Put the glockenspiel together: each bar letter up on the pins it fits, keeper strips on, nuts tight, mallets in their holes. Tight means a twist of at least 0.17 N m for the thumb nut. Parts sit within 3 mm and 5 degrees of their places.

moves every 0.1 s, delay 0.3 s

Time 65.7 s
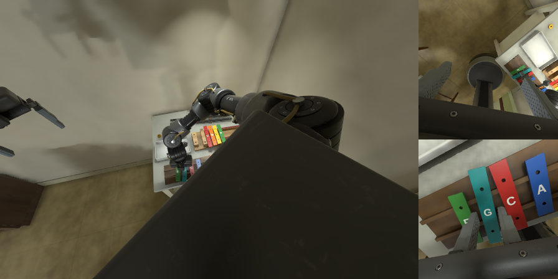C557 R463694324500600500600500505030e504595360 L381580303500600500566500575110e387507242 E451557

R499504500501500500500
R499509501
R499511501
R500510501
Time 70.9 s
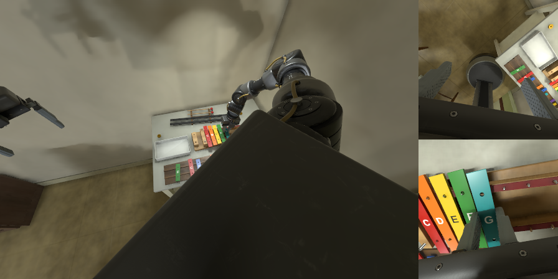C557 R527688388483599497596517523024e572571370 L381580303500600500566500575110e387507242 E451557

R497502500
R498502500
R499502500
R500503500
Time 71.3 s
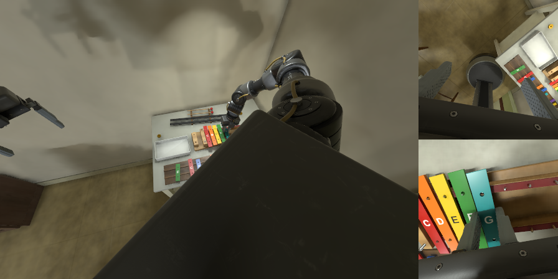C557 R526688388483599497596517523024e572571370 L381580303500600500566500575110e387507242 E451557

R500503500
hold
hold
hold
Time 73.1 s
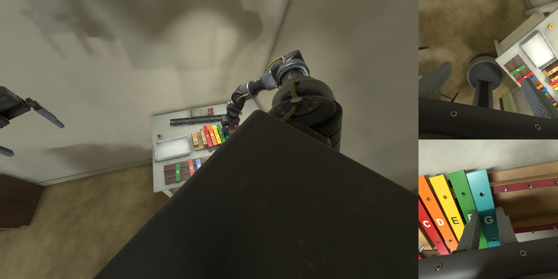C557 R526689388483599497596517523024e572571370 L381580303500600500566500575110e387507242 E451557

R500502500
hold
hold
R500500499500500500514
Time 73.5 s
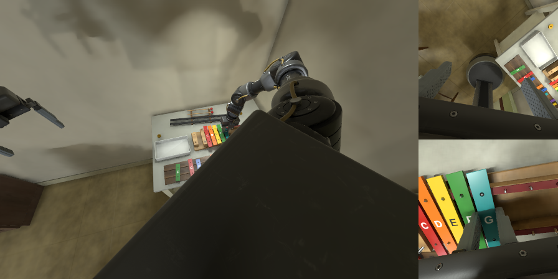C557 R526690388483599497596517523024e571572370 L381580303500600500566500575110e387507242 E451557

R500500499500500500512
hold
hold
hold
hold
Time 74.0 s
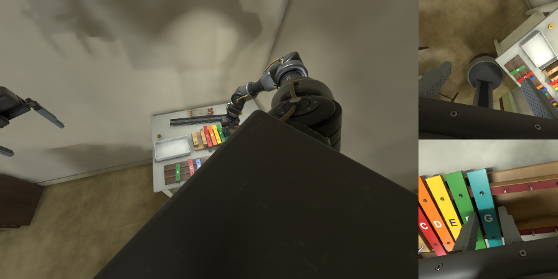C557 R526690388483599497596517523038e571572370 L381580303500600500566500575110e386507242 E451557

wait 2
R500496500
R500491500
R500483499
R499478496
R496480482500500498500
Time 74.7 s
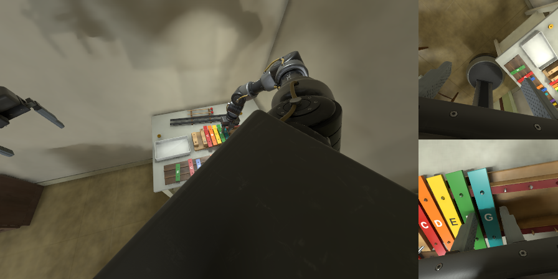C557 R526689388483599497596517523036e571572370 L381580303500600500566500575110e387507242 E451557

R495487466500500497500e504491500
R494495454501500496500
R493499450501500495500
R491502446501499494500
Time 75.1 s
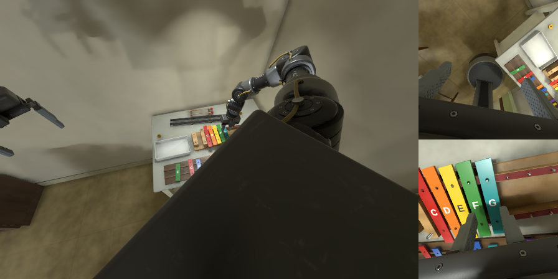C557 R525682383485599497596516523036e575568370 L381580303500600500566500575110e386507242 E451557

R490503447501500495500
R489503446500500495500
R491504449500500495500
R492510455501499495500
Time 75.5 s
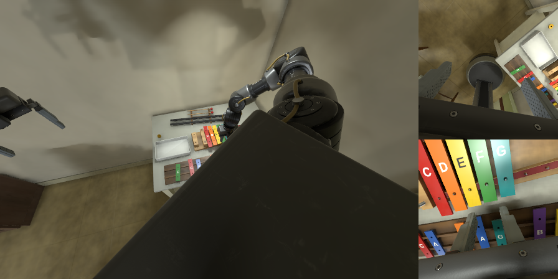C557 R522682363492600499597508524036e574569370 L381580303500600500566500575110e386507242 E451557

R493518462501500496500
R496523476
R499524490500500499500e487516497
R501518498
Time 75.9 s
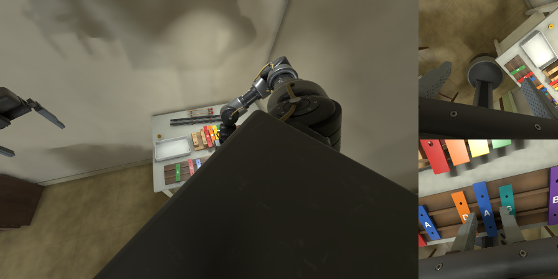C557 R519685343499600500597501524036e564577371 L381580303500600500566500575110e386507242 E451557

R500511500
R500505500
R499502500
hold
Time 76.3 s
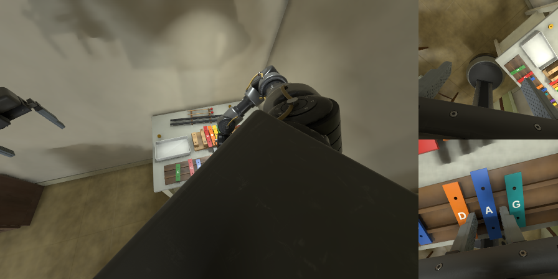C557 R518694338500600500597500524036e557584370 L381580303500600500566500575110e386507242 E451557

hold
hold
R501502500
R501504499
R501508499
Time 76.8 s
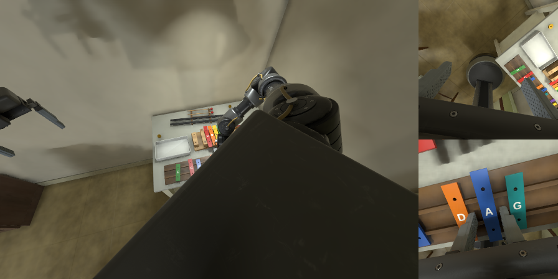C557 R518695338500600500597500524036e557585370 L381580303500600500566500575110e386507242 E451557

R501510499
R500509500
R500506500
hold
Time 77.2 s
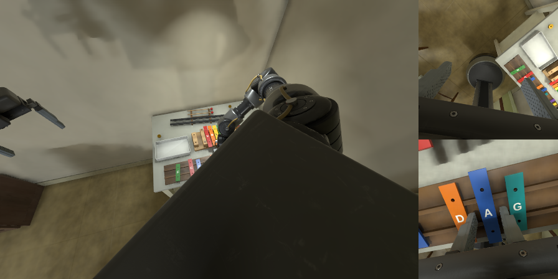C557 R518696338500600500597500524036e557586369 L381580303500600500566500575110e386507242 E451557

hold
hold
R500500500500500500464
hold
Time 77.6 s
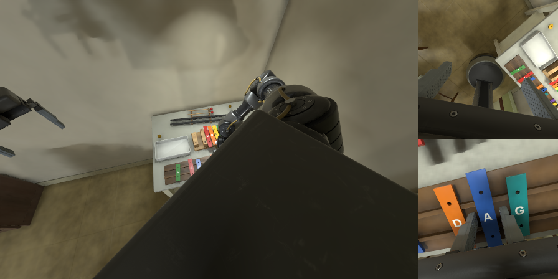C557 R518699338500600500597500524036e557588369 L381580303500600500566500575110e386507242 E451557

hold
hold
hold
hold
hold
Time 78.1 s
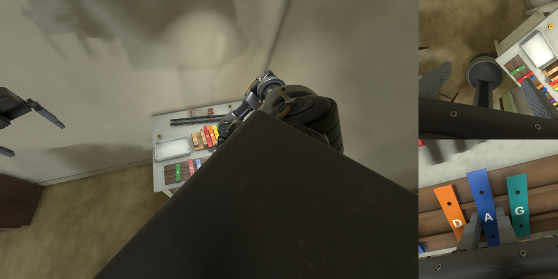C557 R518699338500600500597500524025e557588369 L381580303500600500566500575110e386507242 E451557

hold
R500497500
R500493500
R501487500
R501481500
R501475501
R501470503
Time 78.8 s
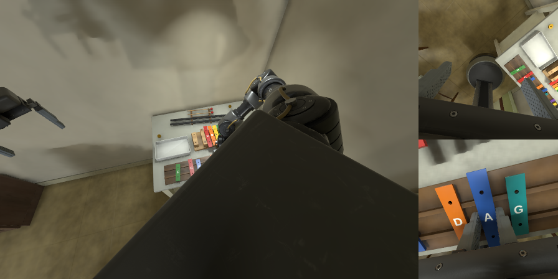C557 R518697338500600500597500524024e557587369 L381580303500600500566500575110e386507242 E451557

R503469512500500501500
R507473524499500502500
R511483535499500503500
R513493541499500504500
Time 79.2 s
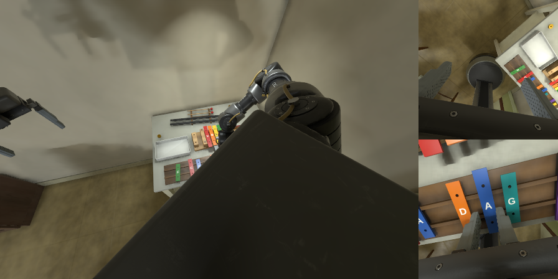C557 R519687339499600500597501524025e560582371 L381580303500600500566500575110e386507242 E451557

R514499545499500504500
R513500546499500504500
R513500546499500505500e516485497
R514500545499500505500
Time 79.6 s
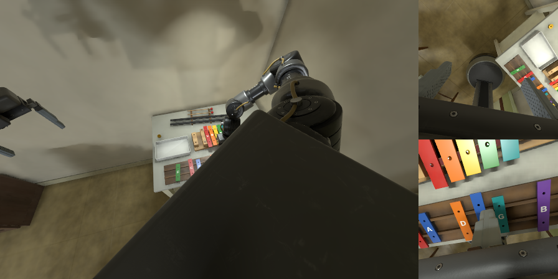C557 R523681354495600499597505524000e571572371 L381580303500600500566500575110e386507242 E451557

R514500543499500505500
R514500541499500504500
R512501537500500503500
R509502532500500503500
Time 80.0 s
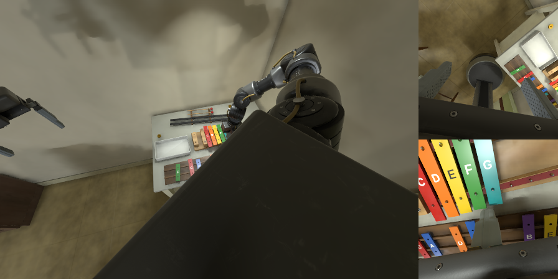C557 R529680373488599497596512524000e578566369 L381580303500600500566500575110e387507242 E451557

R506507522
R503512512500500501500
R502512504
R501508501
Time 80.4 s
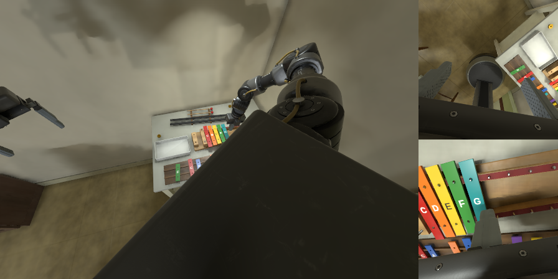C557 R533681386484599496596516524000e579565368 L381580303500600500566500575110e386507242 E451557

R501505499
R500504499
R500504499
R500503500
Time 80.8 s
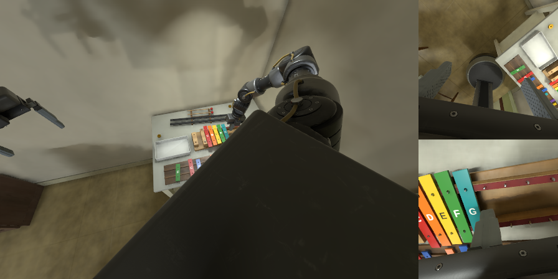C557 R534686389483598496596517524000e577567369 L381580303500600500566500575110e387507242 E451557

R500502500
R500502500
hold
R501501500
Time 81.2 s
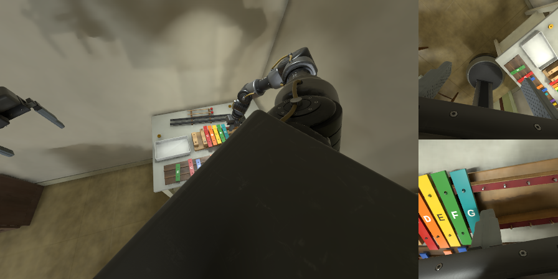C557 R534687389483598496596517524000e576568369 L381580303500600500566500575110e387507242 E451557

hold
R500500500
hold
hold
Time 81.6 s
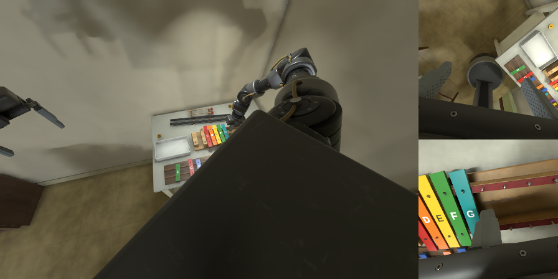C557 R535688389483598496596517524000e576569369 L381580303500600500566500575110e386507242 E451557

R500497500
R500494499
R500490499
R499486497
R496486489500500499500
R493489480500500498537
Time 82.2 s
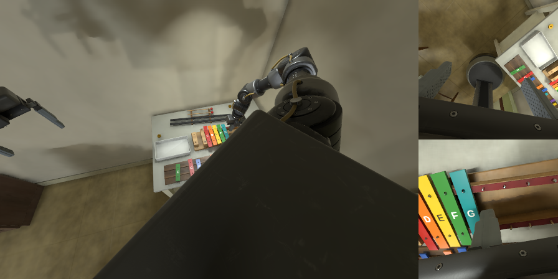C557 R535687389483599496596517524000e577568369 L381580303500600500566500575110e387507242 E451557

R490495470500500497500
R489499465501500497500
R488502459501500496500
R487502457501500496500e490505503
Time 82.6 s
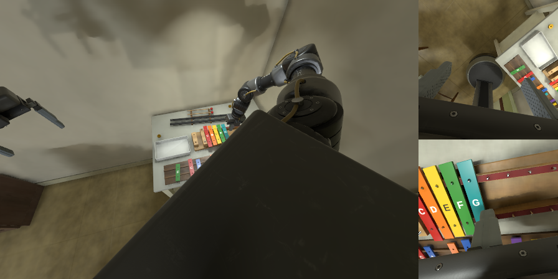C557 R533682385485599496596516524000e579565368 L381580303500600500566500575110e386507242 E451557

R485501455501500496500
R486500454501500496500
R486501453501500495500
R485501454501500495500
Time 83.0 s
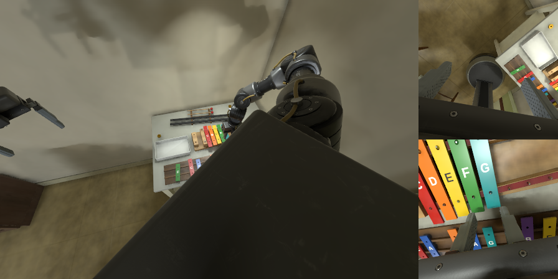C557 R528682369490599498597511524037e578567369 L381580303500600500566500575110e386507242 E451557

R486505459500500496500
R488509465500500497500e469520503
R492516475500500498500
R496521485500500498500
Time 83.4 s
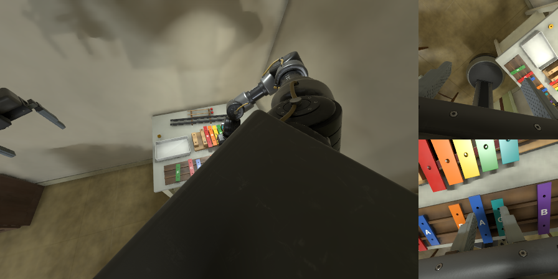C557 R522683350496600500597504524037e569573371 L381580303500600500566500575110e386507242 E451557

R500522493
R501518497500500500500
R500512499
R500507500
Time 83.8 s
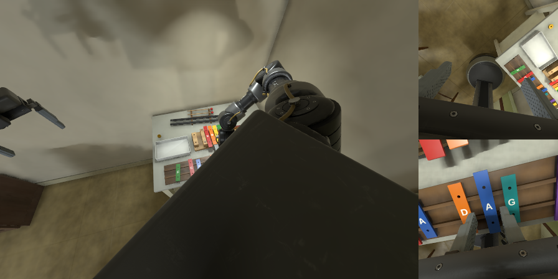C557 R519689339500600500597500524037e560581371 L381580303500600500566500575110e387507242 E451557

hold
hold
hold
hold
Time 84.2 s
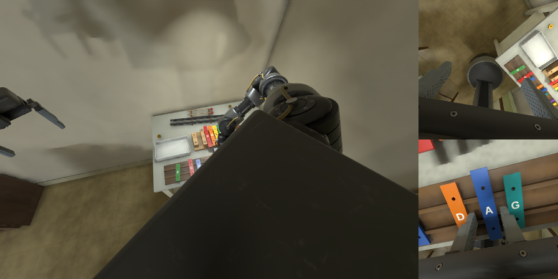C557 R518694339500600500597500524037e558585370 L381580303500600500566500575110e386507242 E451557

R500502500
R500503500
R500506500
R500508500501500499500
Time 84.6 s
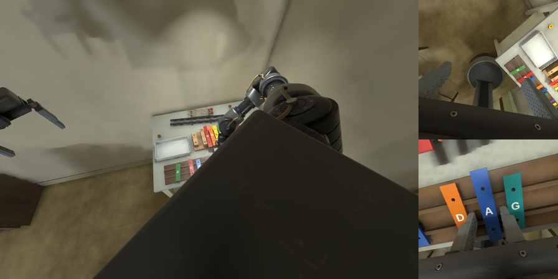C557 R519695339500600500597500524037e558585370 L381580303500600500566500575110e386507242 E451557

R500510500
R500509501
R500506501
R500504500
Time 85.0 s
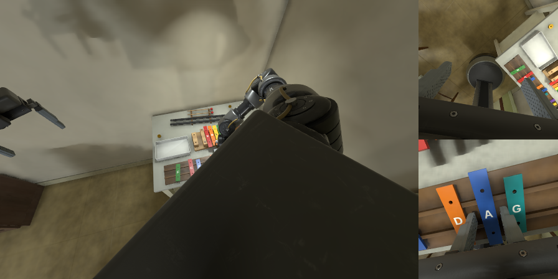C557 R519697339500600500597499524037e557586369 L381580303500600500566500575110e386507242 E451557

hold
hold
hold
R500500500500500501463
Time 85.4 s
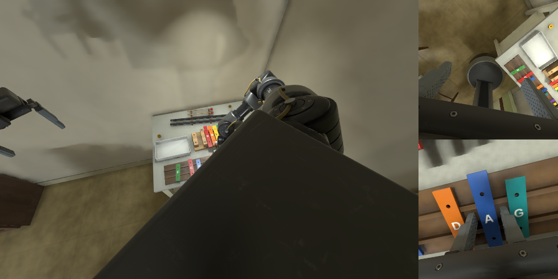C557 R519700339501600501597499524037e556588369 L381580303500600500566500575110e386507242 E451557

hold
R501500500500500500500
hold
hold
hold
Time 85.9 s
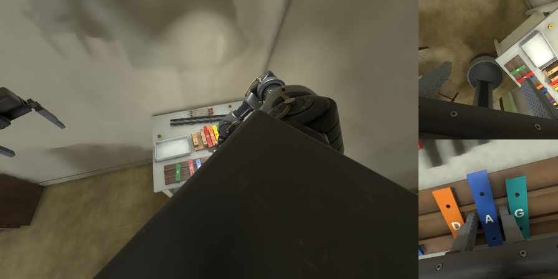C557 R519700339500600501597500524036e557588369 L381580303500600500566500575110e386507242 E451557

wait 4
R500498500
R500496499
R500493499
R500489499
R500485500
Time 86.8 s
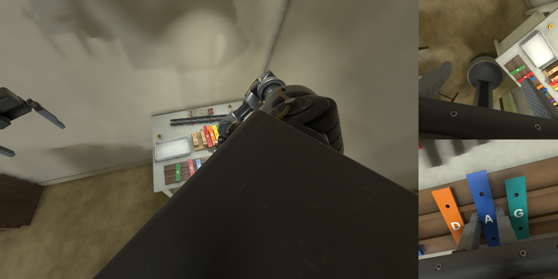C557 R519700339500600501597500524024e557588369 L381580303500600500566500575110e386507242 E451557

R500481499
R500478500
R501475501
R503474508499500501500
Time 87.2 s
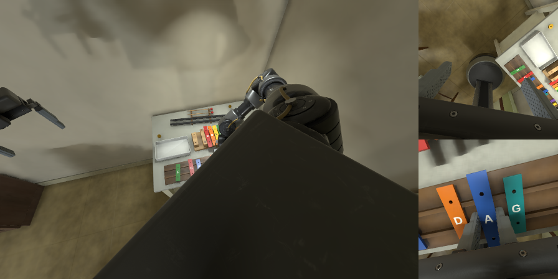C557 R519696339500600501597500524024e558586369 L381580303500600500566500575110e386507242 E451557

R505476516499500502500
R508484525499500503500
R510492531499500504500
R511497536499500505500
